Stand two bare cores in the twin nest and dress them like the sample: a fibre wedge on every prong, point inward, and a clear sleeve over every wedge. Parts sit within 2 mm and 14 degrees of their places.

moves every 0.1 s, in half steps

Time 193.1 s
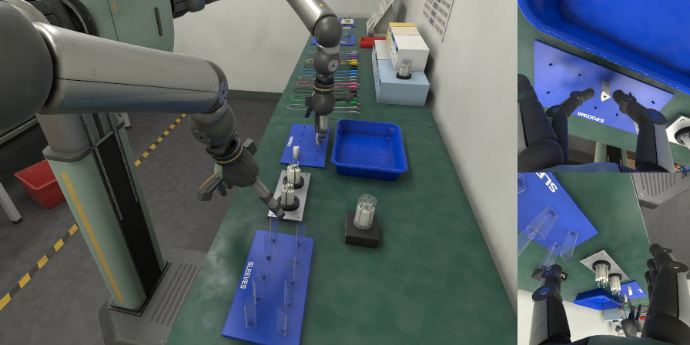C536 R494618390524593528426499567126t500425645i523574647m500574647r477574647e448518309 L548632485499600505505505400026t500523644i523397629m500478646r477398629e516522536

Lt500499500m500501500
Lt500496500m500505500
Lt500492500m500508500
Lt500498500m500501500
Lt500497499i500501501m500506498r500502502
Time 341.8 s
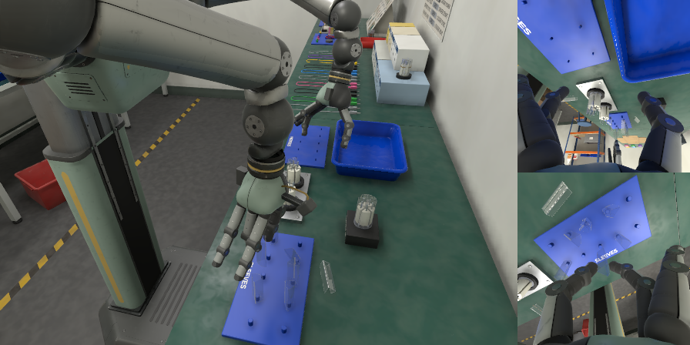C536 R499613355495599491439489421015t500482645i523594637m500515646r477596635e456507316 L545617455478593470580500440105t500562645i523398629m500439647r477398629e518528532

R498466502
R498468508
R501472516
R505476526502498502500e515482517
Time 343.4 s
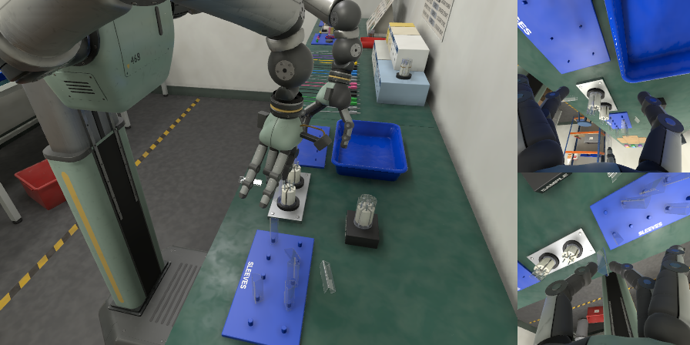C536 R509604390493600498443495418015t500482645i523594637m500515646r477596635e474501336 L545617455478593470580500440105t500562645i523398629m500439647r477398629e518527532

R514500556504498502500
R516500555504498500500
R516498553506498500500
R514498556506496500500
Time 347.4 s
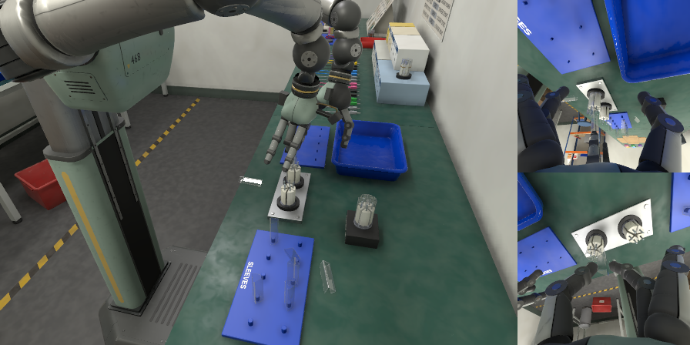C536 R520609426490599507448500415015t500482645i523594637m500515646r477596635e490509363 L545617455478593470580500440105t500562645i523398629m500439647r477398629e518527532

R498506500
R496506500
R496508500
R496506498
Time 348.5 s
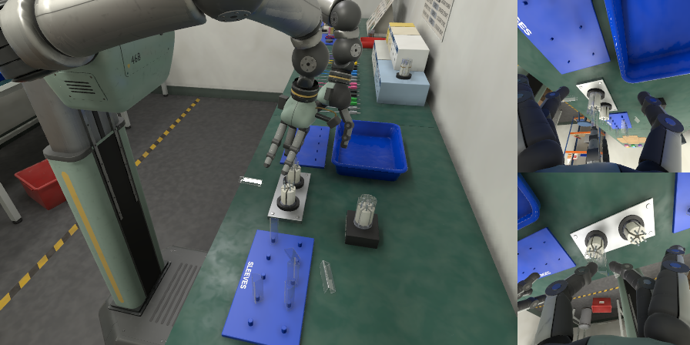C536 R520611426490599507448500415015t500482645i523594637m500515646r477596635e490511363 L545617455478593470580500440105t500562645i523398629m500439647r477398629e518527532

hold
R498500496
hold
R498500498
hold
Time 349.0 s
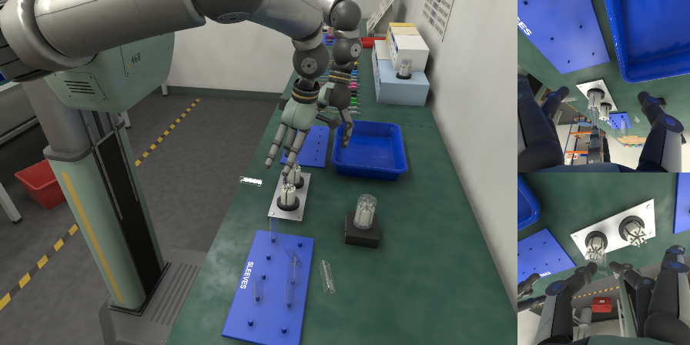C536 R520611426490599507447501415015t500482645i523594637m500515646r477596635e490511363 L545617455478593470580500440105t500562645i523398629m500439647r477398629e518527532

R498500500
R498502500
hold
R496500498
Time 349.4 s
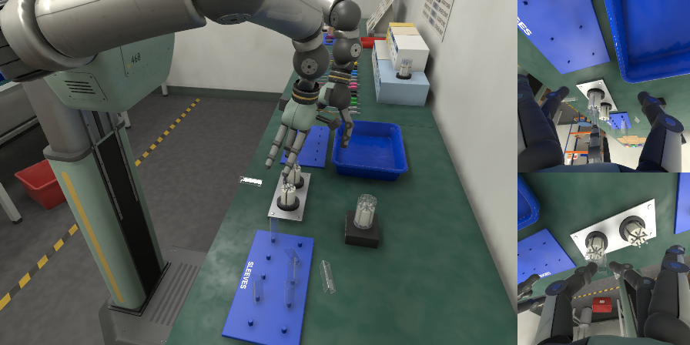C536 R520612426490599507448501415015t500482645i523594637m500515646r477596635e490511363 L545617455478593470580500440105t500562645i523398629m500439647r477398629e518527532

hold
R496500500
R496500502
R496500502
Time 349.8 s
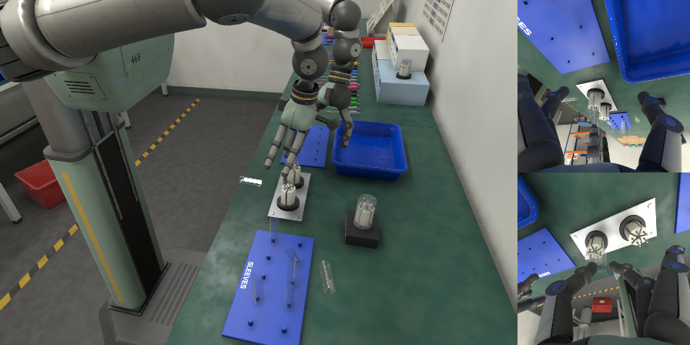C536 R520612427490599507448501415015t500482645i523594637m500515646r477596635e490512363 L545617455478593470580500440105t500562645i523398629m500439647r477398629e518527532

hold
R496500500
hold
R498500498
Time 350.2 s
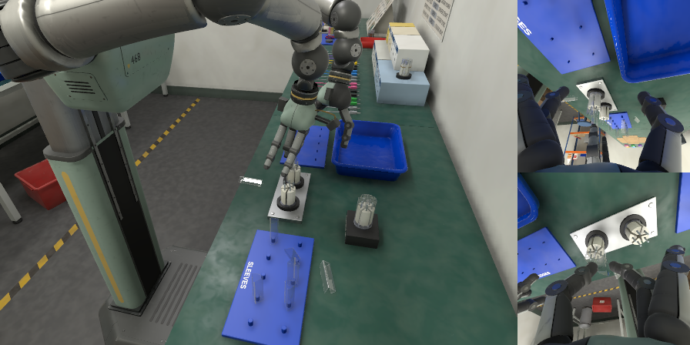C536 R520612427490599507448501415015t500482645i523594637m500515646r477596635e490512363 L545617455478593470580500440105t500562645i523398629m500439647r477398629e518527532

R498502498
R498502498
hold
hold
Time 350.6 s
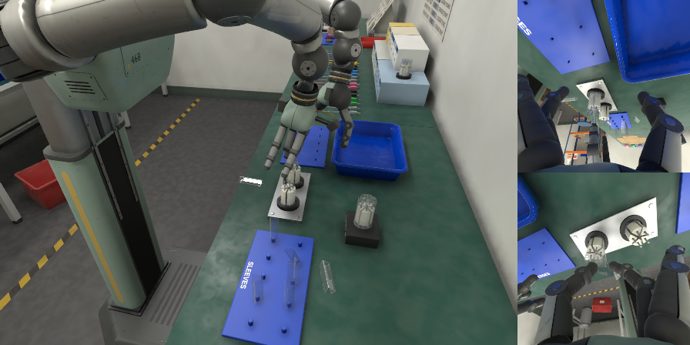C536 R520613427490599507448501415015t500482645i523594637m500515646r477596635e490512363 L545617455478593470580500440105t500562645i523398629m500439647r477398629e518527532

hold
hold
hold
hold
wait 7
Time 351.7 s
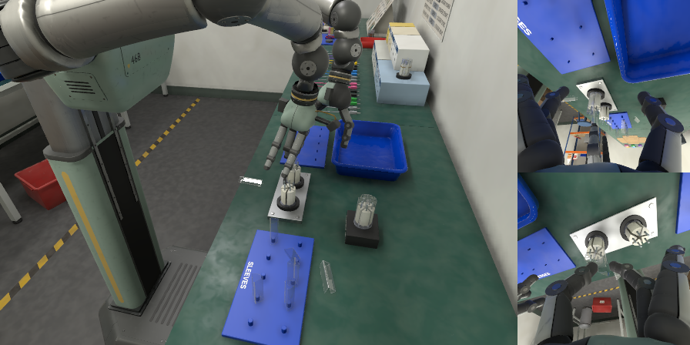C536 R520613427490599507448501415015t500482645i523594637m500515646r477596635e490512363 L545617455478593470580500440105t500562645i523398629m500439647r477398629e518527532

hold
R498500500498502500500
R498500502494502498500
R496500504492500498500e503492526
R494500504492500500500
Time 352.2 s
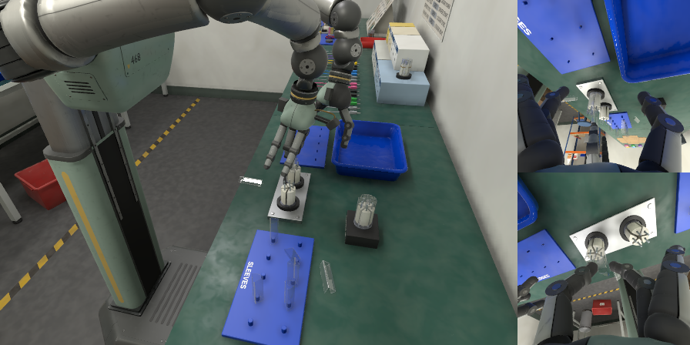C536 R520613427490599504447498415015t500482645i523594637m500515646r477596635e491511366 L545618455478593470580500440105t500562645i523398629m500439647r477398629e518528532

R494500504494502500500
R496500502494502498500
R496500502492500496500
R496500502492500496500
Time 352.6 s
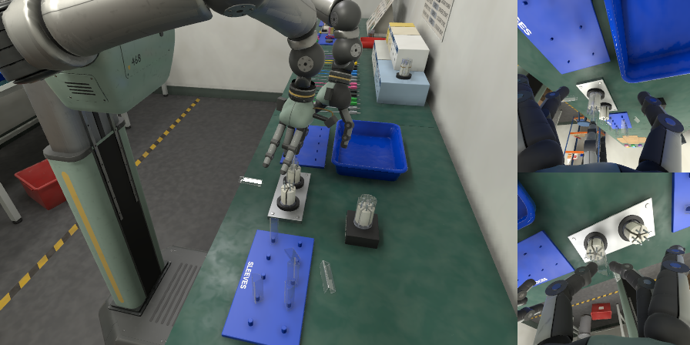C536 R519613428491600499446494416015t500482645i523594637m500515646r477596635e491510371 L545617455478593470580500440105t500562645i523398629m500439647r477398629e518528532

R498500502492500498500 L496498500
R496502502494500498500
R496502502496500498500
R496504500496500498500
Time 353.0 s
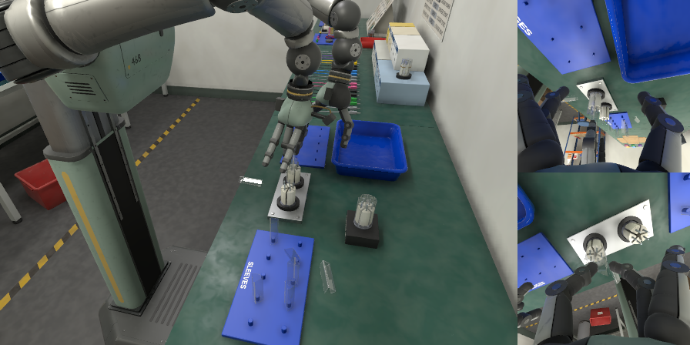C536 R519614429493600494446491416015t500482645i523594637m500515646r477596635e492510374 L545617455478593470580500440105t500562645i523398629m500439647r477398629e518528533

hold
hold
hold
hold
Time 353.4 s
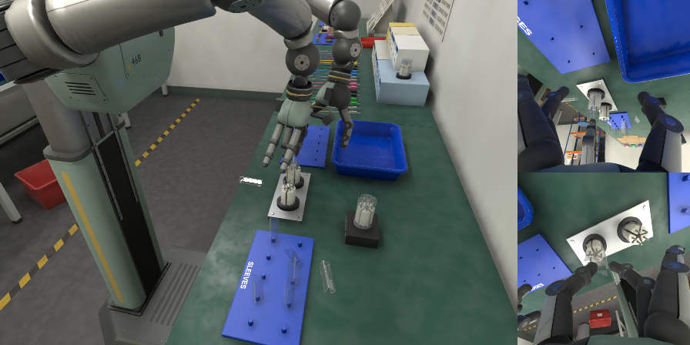C536 R519614429493599493446490416015t500482645i523594637m500515646r477596635e492510375 L545617455478593470580500440105t500562645i523398629m500439647r477398629e518528533

hold
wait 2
R496502500
R496508500
R498510500
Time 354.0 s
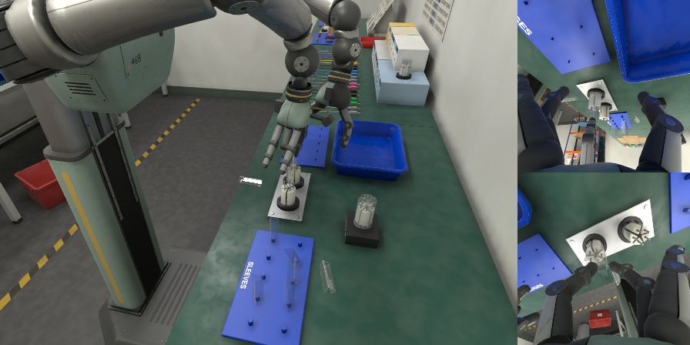C536 R519616429493599493446490416015t500482645i523594637m500515646r477596635e492511375 L545617455478593470580500440105t500562645i523398629m500439647r477398629e518528533

R498510498
hold
hold
hold
